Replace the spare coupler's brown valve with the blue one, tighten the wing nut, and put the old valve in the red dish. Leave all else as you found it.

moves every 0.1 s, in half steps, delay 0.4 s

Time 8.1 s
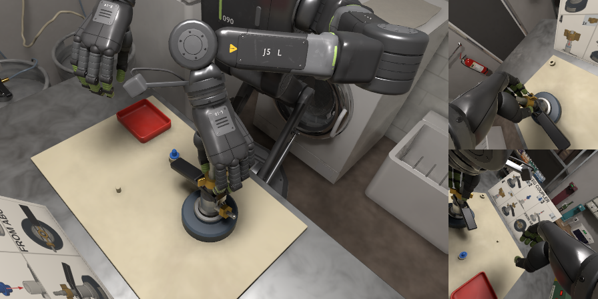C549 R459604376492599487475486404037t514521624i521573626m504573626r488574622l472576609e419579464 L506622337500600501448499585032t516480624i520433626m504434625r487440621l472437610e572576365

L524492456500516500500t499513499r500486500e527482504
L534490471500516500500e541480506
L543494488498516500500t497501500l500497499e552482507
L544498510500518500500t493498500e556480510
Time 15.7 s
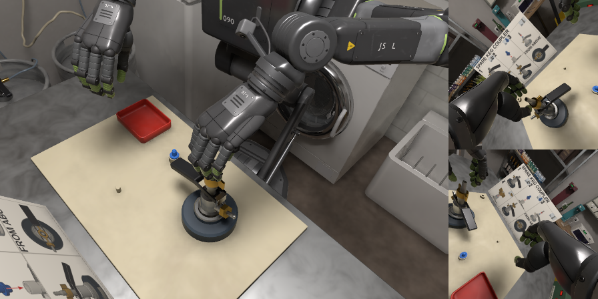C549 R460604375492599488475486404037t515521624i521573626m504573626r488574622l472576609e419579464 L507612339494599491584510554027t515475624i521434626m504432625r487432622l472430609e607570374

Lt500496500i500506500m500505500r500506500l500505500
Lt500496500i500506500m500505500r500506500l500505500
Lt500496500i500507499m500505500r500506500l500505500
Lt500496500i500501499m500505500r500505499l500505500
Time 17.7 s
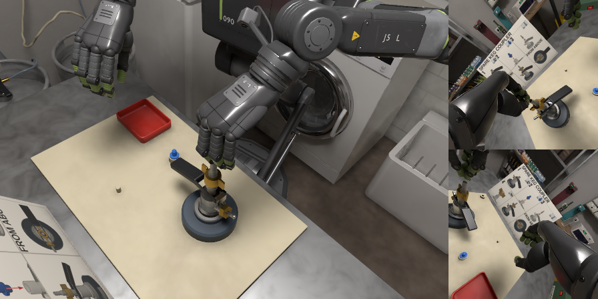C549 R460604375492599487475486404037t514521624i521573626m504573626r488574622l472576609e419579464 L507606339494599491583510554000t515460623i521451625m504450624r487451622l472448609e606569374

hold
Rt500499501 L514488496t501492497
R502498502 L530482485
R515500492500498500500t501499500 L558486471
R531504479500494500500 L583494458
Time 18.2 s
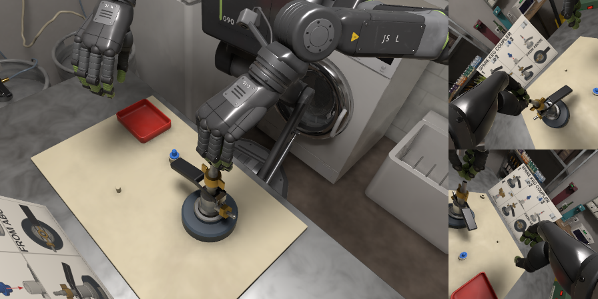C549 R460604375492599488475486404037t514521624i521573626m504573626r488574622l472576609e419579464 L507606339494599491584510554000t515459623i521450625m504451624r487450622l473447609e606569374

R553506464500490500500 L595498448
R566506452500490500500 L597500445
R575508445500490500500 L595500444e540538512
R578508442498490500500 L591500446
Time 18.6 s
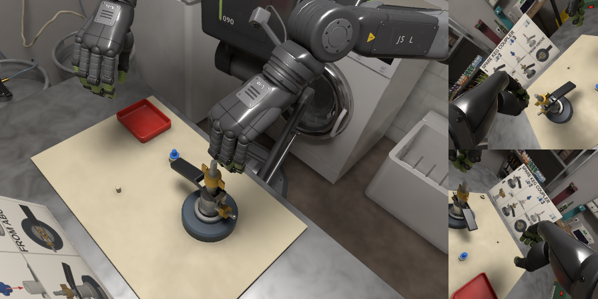C549 R460604375492599487475486404038t515520625i521573626m504573626r488574622l472576609e420579463 L514604335495599490584510554000t515459623i521450625m504451624r487450622l473447609e611571375

R580510442498488500500 L580498454
R580512442498488500500 L569494464
R580510440498488500500 L549494475
R580508438498488500500e584490453 L532494485e502502500
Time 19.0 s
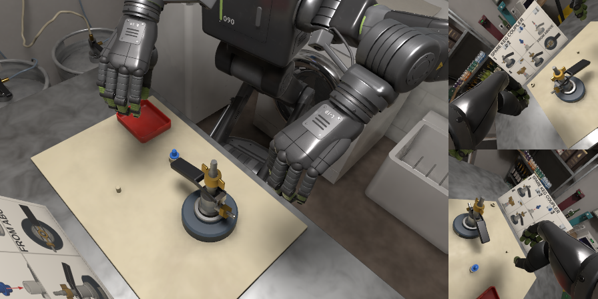C549 R474606364493599488482486403038t515520624i521573626m504573626r488574622l472576609e429579452 L535605323494599491583510554000t515459623i521450625m504451624r487450622l473447609e622579379

R573510445498488498500e581490462 L515496494e502504500
R560510455498490498500
R544508469498492500500
R528504482498492500500
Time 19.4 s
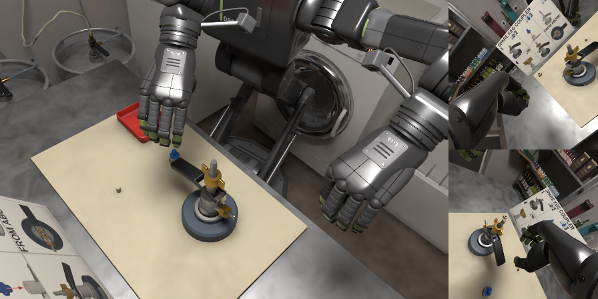C549 R492609350493599487491486401038t515520624i521573626m504573626r488574622l472576609e444580439 L550605314494599491584510554000t515459623i521450625m504451624r487450622l473447609e626583381

R515500494
hold
hold
hold
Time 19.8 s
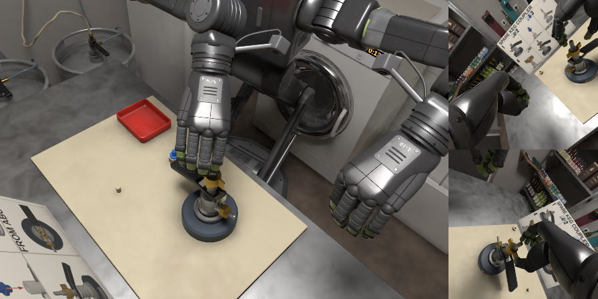C549 R505612340494599486498486401038t515520624i521573626m504573626r488574622l472576609e459579433 L552605312494599491584510554000t515459623i521450625m504451624r487450622l473447609e626583381

R498480502t500501500e510482503 Lt501493498r500499500l500499500
R493464505e509468507 Lt500504501i500495501m499491502r499490502l498490502
R477458520 Lt500524503i501479503m499473503r499474502l497476503
R457464537 L497496505t501533503i501464501m500462501r500464500l499466499
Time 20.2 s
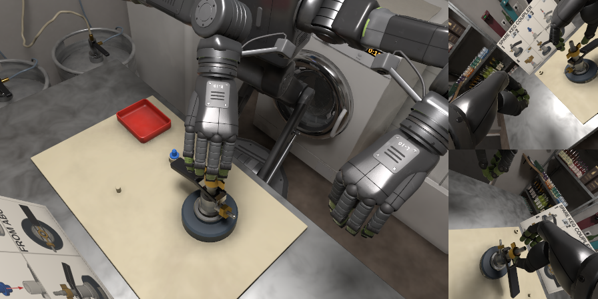C549 R507612338495599486500486401038t515520624i521573626m504573626r488574622l472576609e461580432 L552604312494599491584510554000t515459623i521450625m504451624r487450622l473447609e626583381

R435478552500502500500 L484498513t500534500i500470499m500472499r501473499
R422492560500504500500 L465498521502500498500i499482498l502486497
R418500564502508500500 L446500530504498497500i499490499m500492499r501492499l502492497
R421502566502512500500 L431500538504498497500i500494499
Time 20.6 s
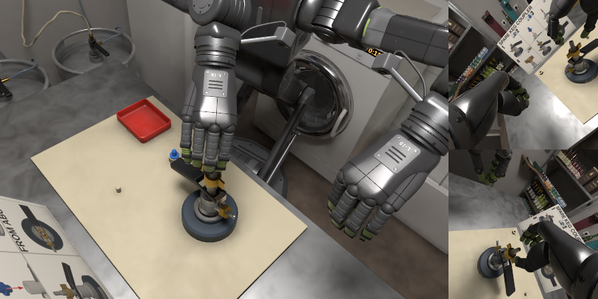C549 R505607339495599485500485401038t515521624i521573626m504573626r488574622l472576609e460575434 L552604312494599491584510554008t515464624i521443627m504441626r486439624l470436612e626583381

R419502566500514500500 L419500542504498497500t500501500e467480485
R419500566500514500500 L412500545504498497500e457478480
R420500564502514500500e441510553 L408502548504498497500
R426498561502516500500 L409502552504498499500
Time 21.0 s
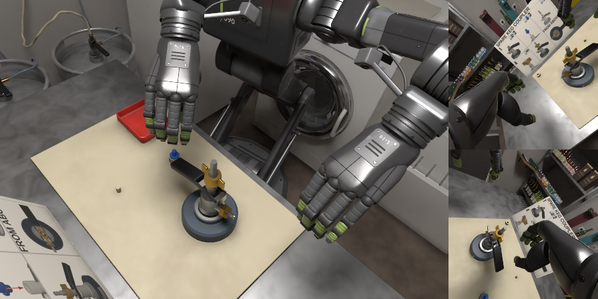C549 R488604353494599486496485401038t515521624i521573626m504573626r488574622l472576609e439572446 L543605317496600492583508555072t515498624i521410626m504410626r487410622l472409609e622579379

R435496554502514500500 L411500552504498499500
R446494544502514500500 L416502547504498497500
R460494532500512500500 L425504539504498497500
R475496524500510500500 L438506533504498497500
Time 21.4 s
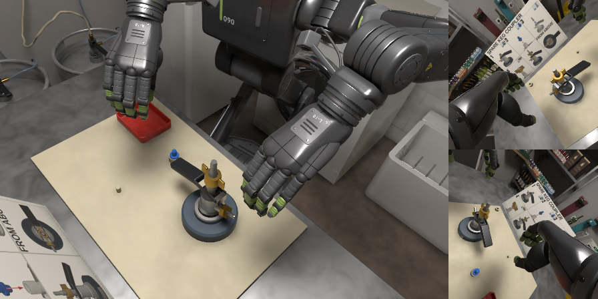C549 R473605365493599486487485402038t515521624i521573626m504573626r488574622l472576609e428573456 L527606325498600495583505556075t515498624i521408625m504408625r488408622l473410609e615575376

R488498514 L457506526504498499500
L475506520504500499500
L488502512
hold
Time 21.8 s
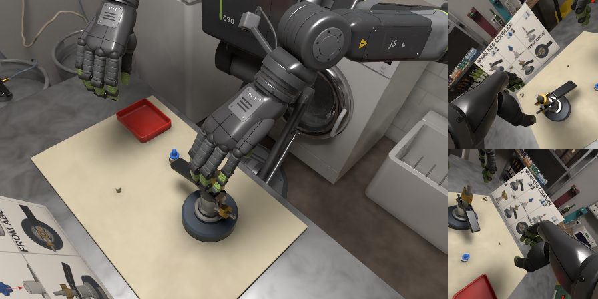C549 R461604374492599487477485404038t515521624i521573626m504573626r488574622l472576609e421574465 L509607335500600498582501558075t515498624i521408625m504408625r488408622l473410609e603568373

hold
hold
hold
hold
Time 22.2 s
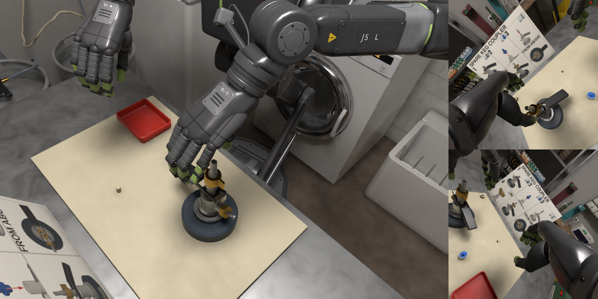C549 R459604376492599487475486404038t515521624i521573626m504573626r488574622l472576609e420573467 L502608339501600501582499558075t515498624i521408625m504408625r488408622l473410609e597565373

R500498502
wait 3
L498520500e501514494
L498544498e501522490
L496554501e499520490
L492548503e495516491
L482536505
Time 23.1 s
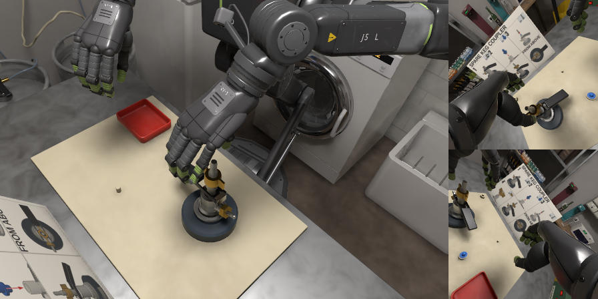C549 R459604376492599487475486404038t515521624i521573626m504573626r488574622l472576609e420574466 L502610339501600500582499558075t515498624i521408625m504408625r488408622l473410609e597566372

L474522502
L463508497
L460500492
L469496484
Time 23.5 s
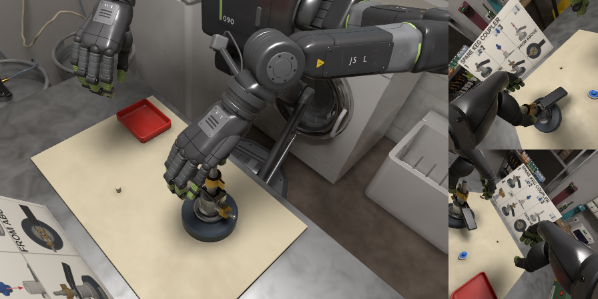C549 R459604376492599487475486404038t515521624i521573626m504573626r488574622l472576609e420573466 L501620339501600501582499558075t515498624i521408625m504408625r488408622l473410609e597569371

L480496475
L491496467
L501496464
L513496466
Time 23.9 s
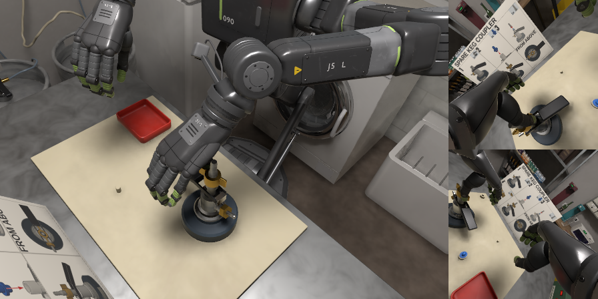C549 R459604376492599487475486404038t515521624i521573626m504573626r488574622l472576609e420573466 L493622337501600501582499558076t515499624i521408625m504408625r488408622l473410609e590569369

L523494474
L532496483
L540498494
L544498508
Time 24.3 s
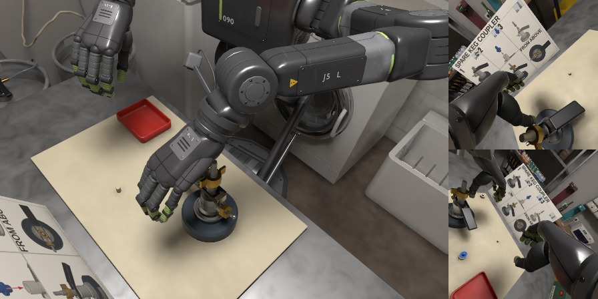C549 R459604376492599487475486404038t515521624i521573626m504573626r488574622l472576609e420573466 L492621328501600501582499558075t515499624i521408625m504408625r488408622l473410609e586571368

L541496520
L529496530
L513496536
L498496541
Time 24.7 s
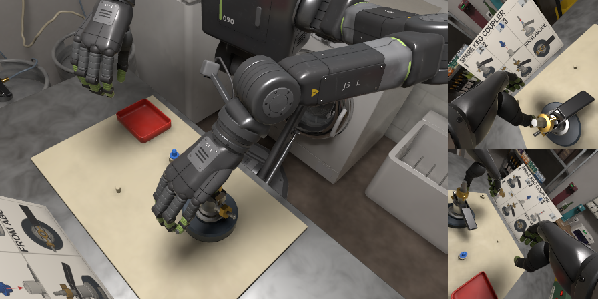C549 R459604376492599487475486404038t515521624i521573626m504573626r488574622l472576609e420573466 L499621326501600500582499558075t515498624i521408625m504408625r488408622l473410609e590572368

L485494539e498494502
L475496534e486496498
L468498527e475494496
L464500513
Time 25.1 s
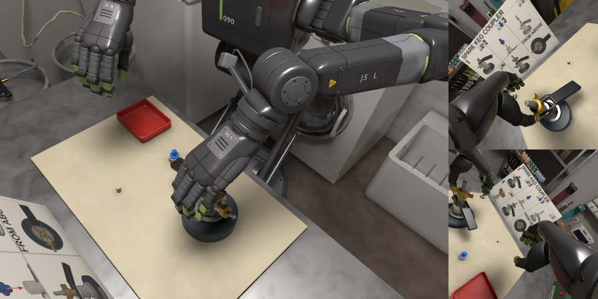C549 R459604376492599487475486404038t515521624i521573626m504573626r488574622l472576609e420573466 L504621332500600500582499558075t515498624i521408625m504408625r488408622l473410609e598572370

L464500503
L478500501
L492496501
hold
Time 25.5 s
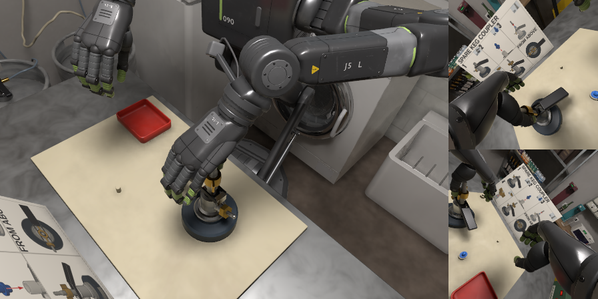C549 R459604376492599487475486404038t515521624i521573626m504573626r488574622l472576609e420574466 L499621338501600500582499558075t515498624i521408625m504408625r488408622l473410609e596570370

hold
hold
L503488506t500496500i500504500m500503500r500502500l499502500
L506474511t500491500i500510500m500508500r500507500l499507500
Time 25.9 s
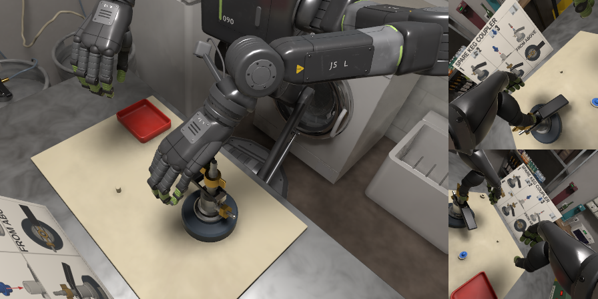C549 R459604376492599487475486404038t515521624i521573626m504573626r488574622l472576609e420573466 L495621338501600501582499558075t515498624i521408625m504408625r488408622l473410609e591569369

L510462515t500487500i500513500m500512500r500511500l499510500
L516454516t500488500i500513500m500512500r500511500
L526452510t500489500i500505500m500511500r500512500l500502499
L533450505t500497500i500505500m500505500r500505500l500504500
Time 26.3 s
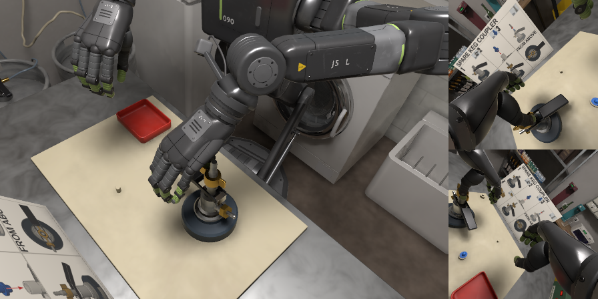C549 R459604376492599487475486404038t515521624i521573626m504573626r488574622l472576609e420573466 L495619338501600501582499558068t515495624i521413625m504411625r488410622l473414610e592568370

L536462501494500503500t500498500i500503500m500504500r500505500
L536478499489500506500t500501500i500501500m500501500l500503500
L530488500487500508500t500495499i500502500m500502499
L522490501487500508500t500501500i500499500m500501500
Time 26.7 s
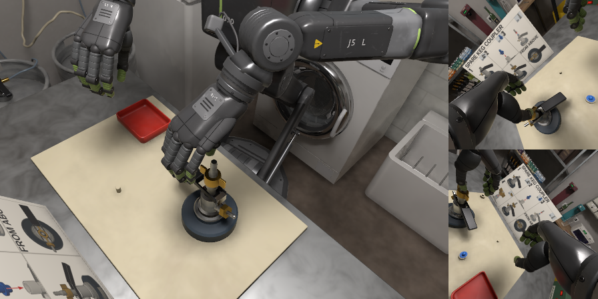C549 R459604376492599487475486404038t515521624i521573626m504573626r488574622l472576609e420573466 L500611340501600500582499558043t515482624i521424625m504424625r488423622l473421609e595566372

L510494503491500505500t500496500i500502500m500502500
Lt500500501i500501500m500500501
Lt500495500i500502500m500501500
Lt500501500i500500501m500499500
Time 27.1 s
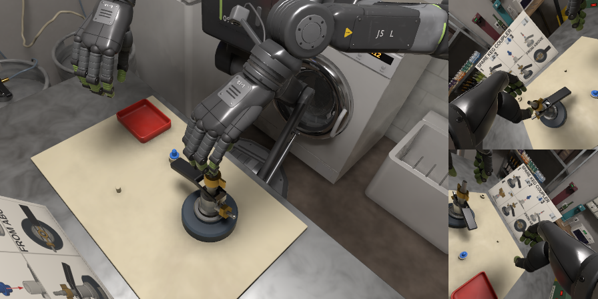C549 R459604376492599487475486404038t515521624i521573626m504573626r488574622l472576609e420573466 L507606339496600493581508558038t515480624i521426625m504427625r488426622l472425609e604567374

L498500502t500497500i500502501m500503500r500504500l500503500
L498512502t500495500i500505500m500505500r500506500l500505500
L498524502t500495500i500507500r500506500l500505500e499516492
L498532502t500495500i500507500m500506500r500506500l500505500
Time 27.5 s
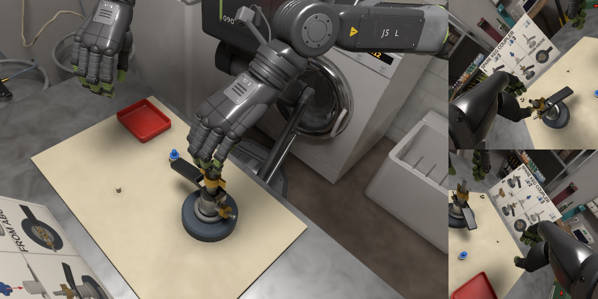C549 R459604376492599487475486404038t515521624i521573626m504573626r488574622l472576609e420574466 L507606339494599490581511557035t515478625i521428625m504428625r488426622l472425609e606568375

L499534504t500496500i500506500m500505500r500506500l500505500
L497524505t500496500i500507500m500505500r500506500l500505500
L497516505t500496500i500507500m500506500r500506499l500505500
L499508504t500496500i500507500m500505500r500506499l500505500
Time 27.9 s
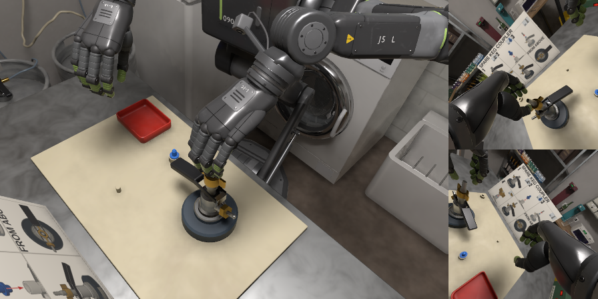C549 R459604376492599487475486404038t515521624i521573626m504573626r488574622l472576609e420574466 L507610339494599490581511557026t515474624i521433626m504432625r488432622l472430609e606569374

Lt500495500i500507499m500506500r500506500l500505500
Lt499495500i500507499m500506500l500505500
Lt499495500m500506500r500505500l500505500
Lt500500499i500501500m500506500r500505500l500505500
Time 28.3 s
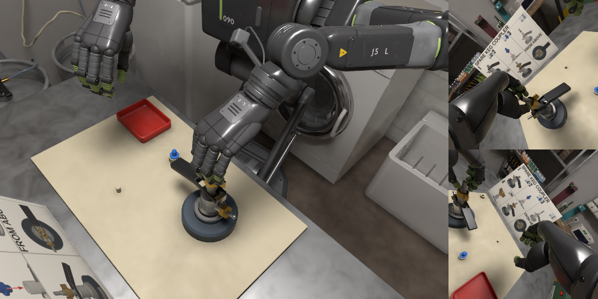C549 R459604376492599487475486404038t515521624i521573626m504573626r488574622l472576609e420574466 L507615339494599490581511557012t516468625i521442626m504440626r488441621l472437609e606571373

Lt501495498i499502499m500501499r500506500l500508500
Lt501490497i499504498m500501498
Lt501489497
L498494502i500505498m501502498r500502500l501502500
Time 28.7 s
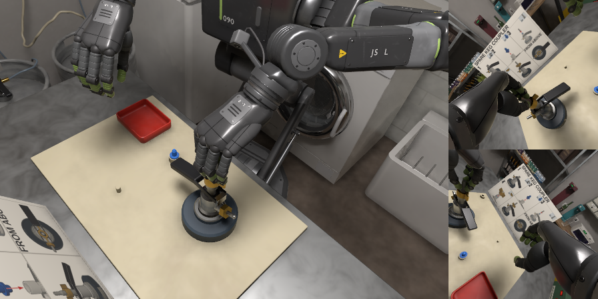C549 R459604376492599487475486404038t515521624i521573626m504573626r488574622l472576609e420573466 L507615339494599490581511557004t515465625i521447626m504445626r488446622l472442609e606571373

L498490502t500492498m501504498
L498484502t500493498
L499480504
L501474504
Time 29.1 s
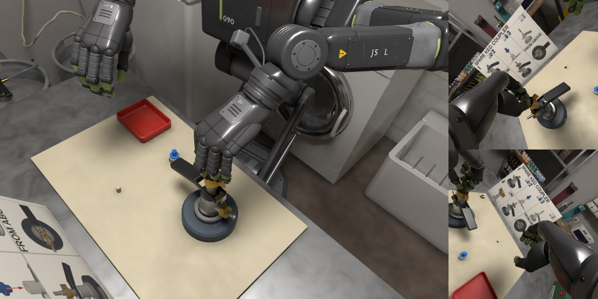C549 R459604376492599487475486404038t515521624i521573626m504573626r488574622l472576609e420574466 L507615339494599490581511557002t516463624i521447625m503445626r488451622l472449609e606571373

L501470504
L500466502
L498468502t500491498m500505498
L498480502t500490497i499505499
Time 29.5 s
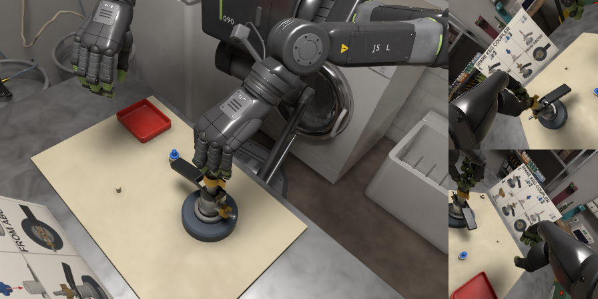C549 R459604376492599487475486404038t515521624i521573626m504573626r488574622l472576609e420574466 L506613339494599490581511557002t516463624i521448625m504444626r488452622l473450609e606570374

Lt500489496i499506498m500506497
hold
Li500507498m501508497r500501500l500501500
Lt500489496i500506498
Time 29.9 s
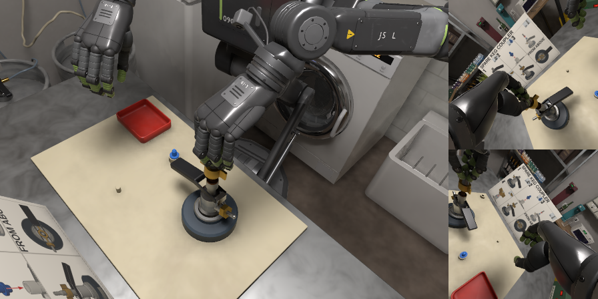C549 R459604376492599487475486404038t515521624i521573626m504573626r488574622l472576609e420573466 L506607339494599490581511557001t516462624i521448625m504444626r488452622l473450609e606568374

hold
hold
Li499503499m501509496
Rt500499500 L502496502
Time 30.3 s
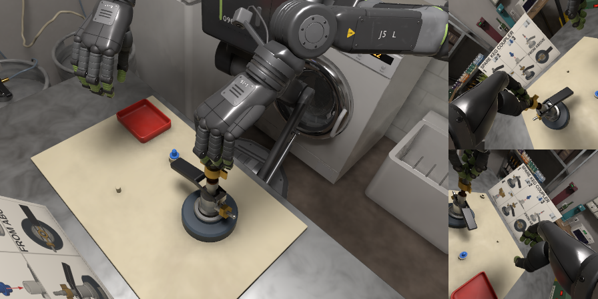C549 R459604376492599487475486404038t515521624i521573626m504573626r488574622l472576609e420574466 L506606339494599490581511557000t516461624i521451625m504444626r488453622l472451609e606568374

L514490496
R502498502 L530484485m500507497
R517502489500498500500 L554486472
R535504475500494500500 L577494458m500508496
R552508458500492500500 L592500450m501510495e552542511
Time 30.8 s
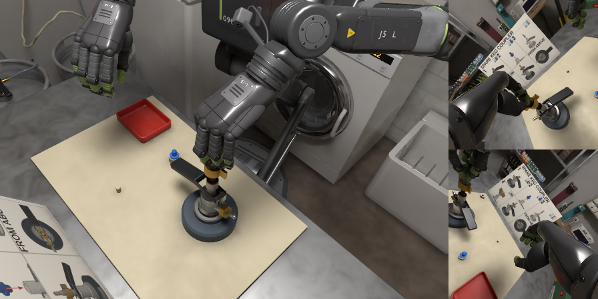C549 R459604376492599487475486404038t515521624i521573626m504573626r488574622l472576609e420574466 L507606339494599490581511557000t516461624i521451625m504444627r488453622l472451609e606568375

R563510446500490500500 L597498445e550542513
R570514441500490500500 L597498447e544538514
R576514438498488500500 L596496450t499490497m500508496
R578512438498488500500 L585498459500500498500
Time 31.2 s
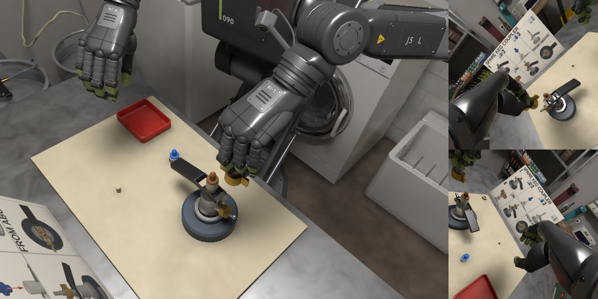C549 R463605373492599487477486404038t515520624i521573626m504573626r488574622l472576609e422574463 L517604333494599490581511557000t515461624i521451625m504444627r488453622l472451609e613571376

R582510437498488500500 L572496465m501510495
R586506437498488500500 L554498472
R582504439498488500500 L534498481
R573506449498488500500 L515496492i500502499m501509496
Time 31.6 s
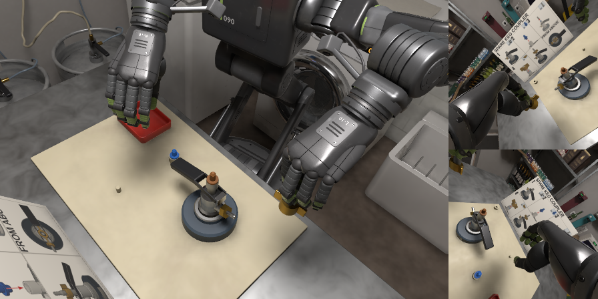C549 R480609358493599487485486402038t515520624i521573626m504573626r488574622l472576609e437575446 L541605319494599490581511557000t515461624i521451625m503444626r488453622l472451609e625581380

R561510461498490498500 L502496500
R543510476498492498500
R526506486498494500500 Lm501510494
R511502494498496500500
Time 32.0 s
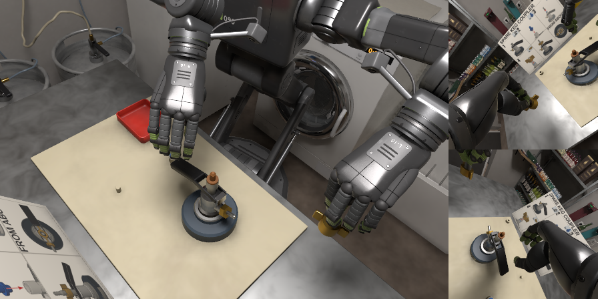C549 R496610345494599487493487401038t515520624i521573626m504573626r488574622l472576609e451577437 L551605313494599490581510557000t515461624i521452625m504444626r488453622l472451609e627583381

hold
hold
hold
hold
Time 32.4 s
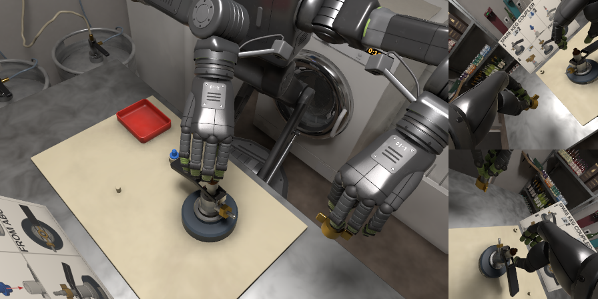C549 R506613338495599486499486401038t515520624i521573626m504573626r488574622l472576609e461579432 L551605313494599490581510557000t515461624i521452625m504444627r488453622l472451609e627583381

R497512505t500502500i500497500m500496500r500497500l500497500
R495528505t500505500i500495500m500494500r500495500l500494500
R495530505i500494500m500494499r500495500
R497522505t500504500i500494500m500494499r500495500l500495500
R497510505t500504500i500494500m500494500r500495500l500495500
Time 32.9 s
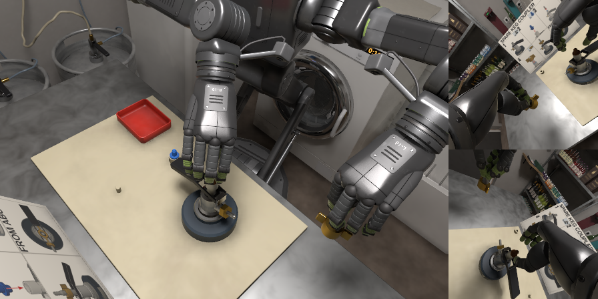C549 R507613338495599486500486401038t515520624i521573626m504573626r488574622l472576609e461580432 L551605313495599490581510557000t515461624i521452625m504444626r488453622l472451609e627583381

Ri500494500r500495500l500495500
Rt500504500i500494500m500495500r500495500l500495500
Rt500504500i500494500m500494500r500495500l500495500
Rt499504500i500494500r500495500l500495500
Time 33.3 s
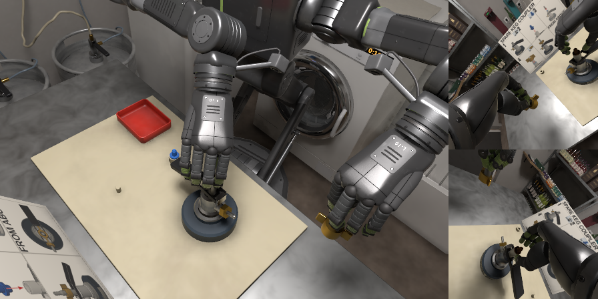C549 R506620338495599486500486401026t515525624i521566626m504565625r488567622l472569609e459582432 L551605313495599490581510558000t515461624i521452625m504444626r488453622l472451609e627583381

Rt499504500i500494500m500495500r500495500l500495500
Rt500504500i500494500m500494500r500495500l500495500 Li500501500
Rt500505500i500498499m500494500r500494500l500495500
Rt500505500r500494500l500495500
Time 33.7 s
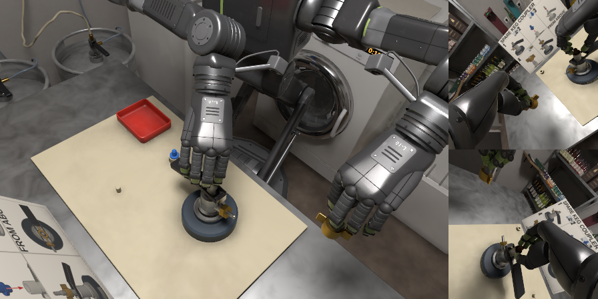C549 R506620338495599486500486401014t516530624i521559626m504559626r488561622l472563609e459582432 L551605313494599490581510558000t515461624i521452625m504444626r488453622l472451609e627583381

Rt500505500l501496500
R501496504t500503499i500494499m500499499r500493500l501493500
R498494502t501507497i499491498m500498498
R498486502t501511496i499490497m500497498
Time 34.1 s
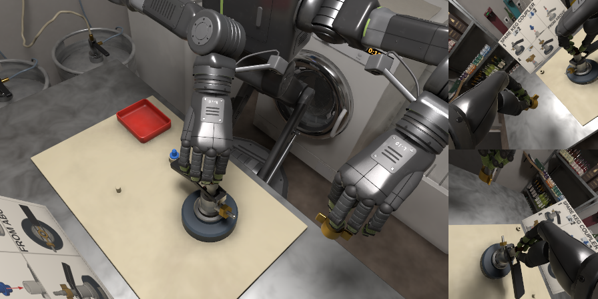C549 R506619338495599486500486401005t515534625i521556626m504552626r488554622l472556609e459582432 L551605313494599490581510558000t516461624i521451625m504444626r488453622l472451609e627583381

R499476504
R494464513t501508498i500493498m500498500
R484460527t502508498
R465470552
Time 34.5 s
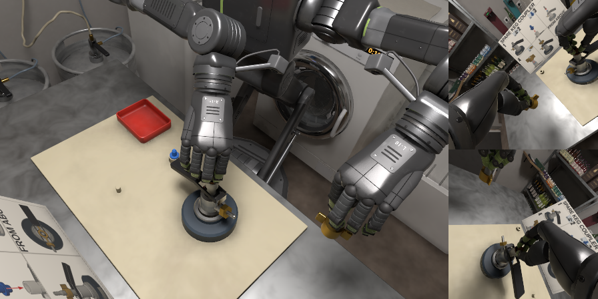C549 R506619338495599486500486401003t515535624i521554626m504551625r487548622l472550609e459582432 L551605313495599490581510557000t516461624i521452625m504444626r488453622l472451609e627583381

R449484576
R440496590
R439504596t502510497i498492497
R440510600t502511497
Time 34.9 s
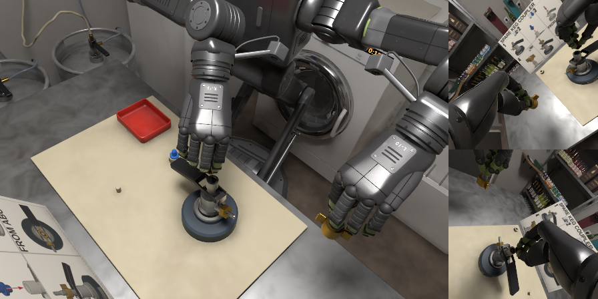C549 R504613340495599486500486401001t514536624i522554626m504550625r488546622l473549609e457579434 L551605313494599490581510557000t516461624i521452625m504444626r488453622l472451609e627583381

R440514598t503512496i499491497
R437522596t503513496i499490497m500497499
R437532592i499490496
R440544590i499489496
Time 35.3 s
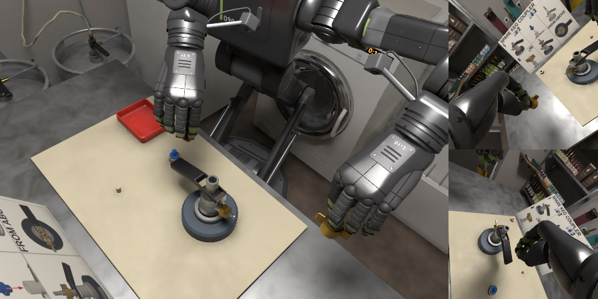C549 R493612358495599485500485401001t514536624i522554626m504550625r488546622l473549609e438576445 L551605313495599490581510557000t516461624i521452625m504444626r488453622l472451609e627583381

R446556587
R451564582
R454568575
R461564564
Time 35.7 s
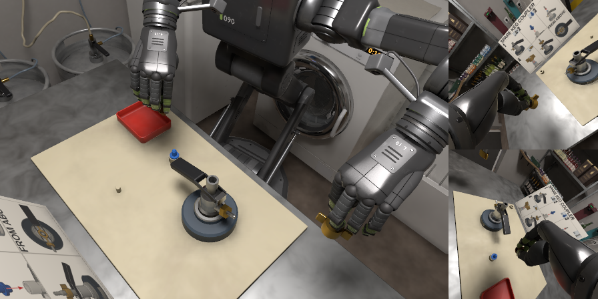C549 R478618380495599485500485401000t515536624i521554626m503549625r488546622l473549609e418580465 L551605313494599490581510558000t516461624i521452625m504444626r488453622l472451609e627583381

R467560551
R480546531
R492534513
R499518504
